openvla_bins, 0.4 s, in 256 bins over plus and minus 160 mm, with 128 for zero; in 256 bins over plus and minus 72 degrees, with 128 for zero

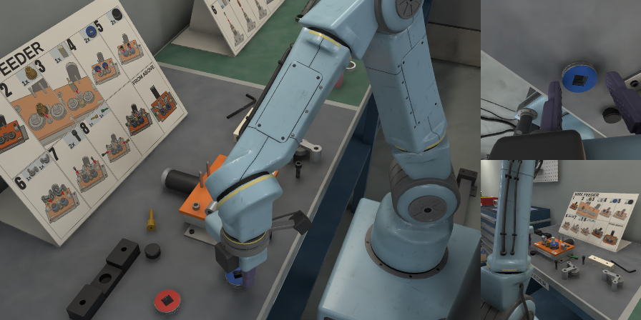R 9 181 810, 2 75 66, -59 -52 62, 48. Camera 698, -3 -75 -66

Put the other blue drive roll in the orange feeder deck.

128 134 134 128 128 128 170
